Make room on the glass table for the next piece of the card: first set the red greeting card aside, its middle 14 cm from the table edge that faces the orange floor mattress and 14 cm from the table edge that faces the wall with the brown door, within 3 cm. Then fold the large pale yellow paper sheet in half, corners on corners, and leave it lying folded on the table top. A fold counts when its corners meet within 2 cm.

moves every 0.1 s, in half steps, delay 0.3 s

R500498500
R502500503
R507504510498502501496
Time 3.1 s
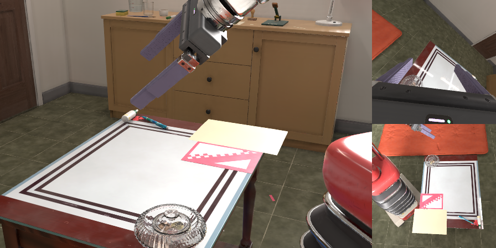C522 R480551429432567530504462592128

R515516529497508502500
R525530551495516503496
R532544568493520504500
R537552576493522504495
R541556581493522504500
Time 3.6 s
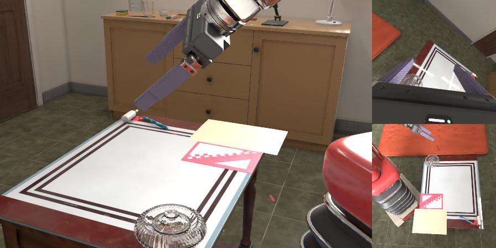C522 R483554434433567532508464593120

R543556584492524506496
R544556586492524506500
R543556584493524504496
R543556584495524506500
R543556584493524507496
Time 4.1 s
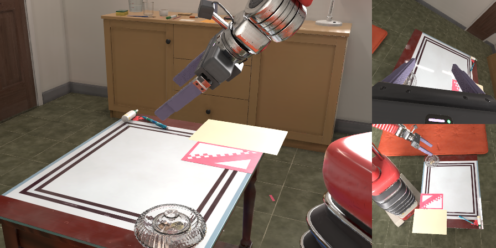C522 R493569455437566541529472591111

R543558582492524506500
R544556579493524504496
R542554580493524504500
R541554581492524506496
R542554583492524506500
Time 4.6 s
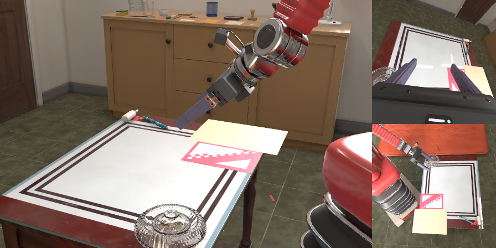C522 R505586478444567549550480585100

R542554583493524504496
R542554583493524504500
R543554582495524506496
R545554583493524504500
R545554583492524506496
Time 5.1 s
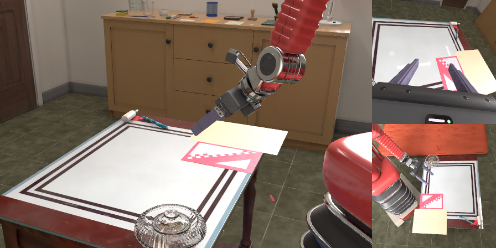C522 R516601501452568555568489573091

R544552579492524506500
R540548570493522504500
R529536550497516502500
R519518528498508501500
R509504513501504502500
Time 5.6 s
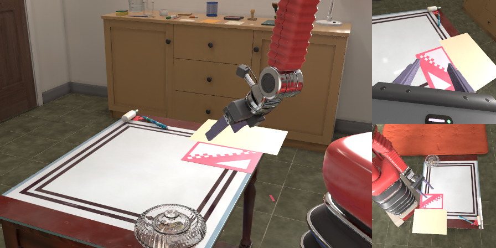C522 R528617523461570559583498556084

hold
hold
hold
hold
hold
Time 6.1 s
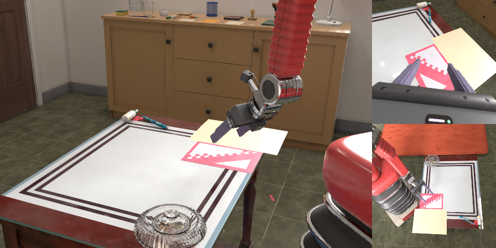C522 R531621529463570561586500551084

R500494500
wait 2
R500498500
R498506504
R496518508
R493538514
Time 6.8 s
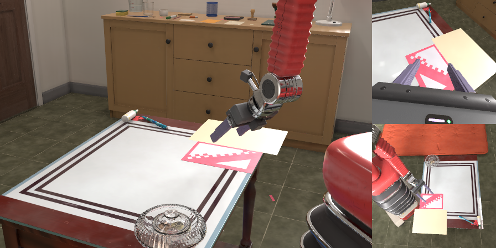C522 R531621529463570561586500551084

R492554520
R492552520
R496540515
R497528507
R497518502
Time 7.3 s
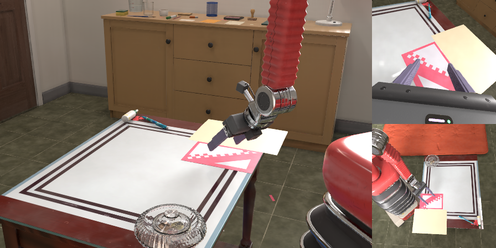C522 R529631532464570561586500551084

R500510500
R500504500
R502506499
R502506499
hold
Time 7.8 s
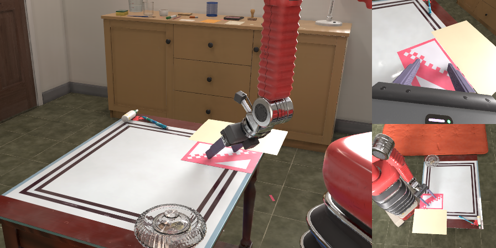C522 R529637534463570561586500551084

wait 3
R498506497
R493506493
R480506485
R465506478
R450506473
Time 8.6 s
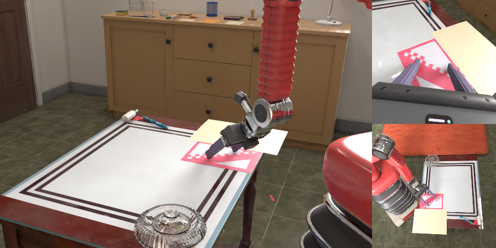C522 R528637534463569562586500551084

R441506467496500498500
R436506463
R435506462
R435504462
R435504465
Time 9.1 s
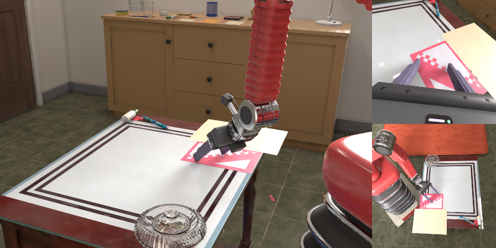C522 R517637528463570562586500551084

R425504464
R501498502500500500500
R500498500500500500500
hold
hold
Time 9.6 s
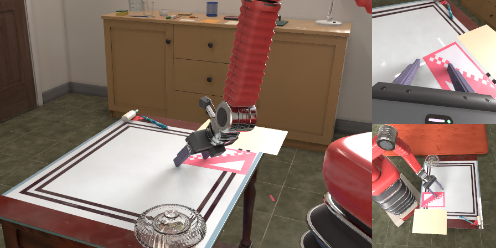C522 R505637521464570561586499551083

hold
R503490501498500501477
R508482504498500501460
R525478515498500501460
R544482526498500501460
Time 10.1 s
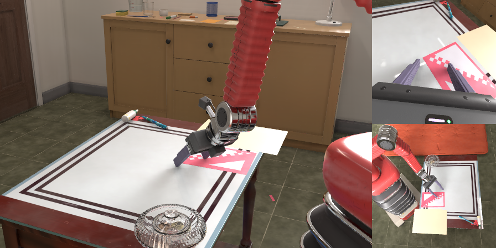C522 R505637521464570561586499551084

R560488534500500500463
R567492539
R570498539
R562502535
R540510523
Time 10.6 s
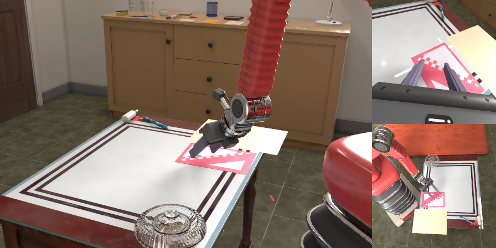C522 R516633528463571561586500551056

R518516509
R505516504
R501512502
R500504500
hold
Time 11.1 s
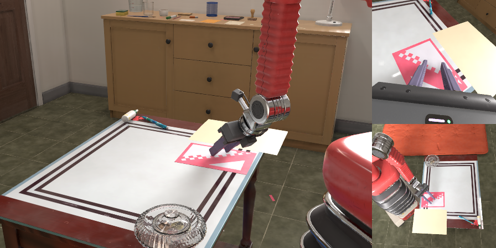C522 R527636534463571561586500551041

hold
R499504498
R495504496
R484504491
R474504486
R469506483497500499500
R465504480
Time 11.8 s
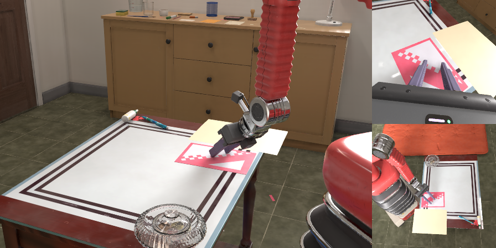C522 R527637534463570561586500551041

R469504480
R472504483
R481504486
R489504491
hold
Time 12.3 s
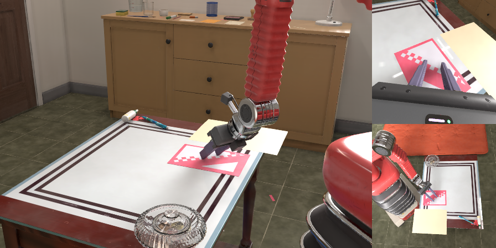C522 R519637530464570561586500551041

hold
R498502497
R494504495
R486504490
R477504487
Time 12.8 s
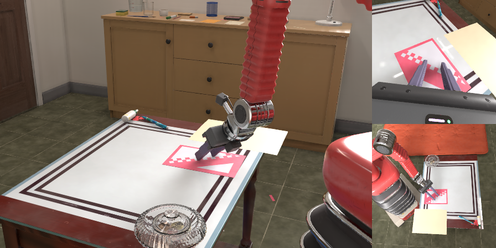C522 R516637529464570561586500551041

R469504483
R467502479
R468502481
R465502480
R465502480
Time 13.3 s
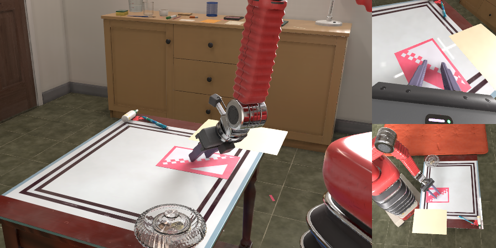C522 R511637526464570561586500551041

R465502480
R465504480
R465504480
R467502479
R466502482
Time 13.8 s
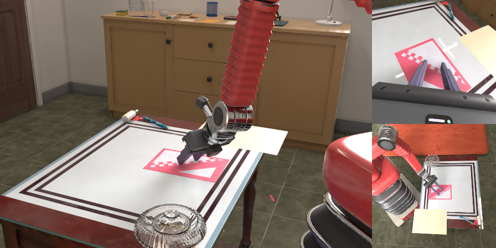C522 R502637521464570561586500551041

R467504479
R467504479
R467504479
R465506480
R465506480
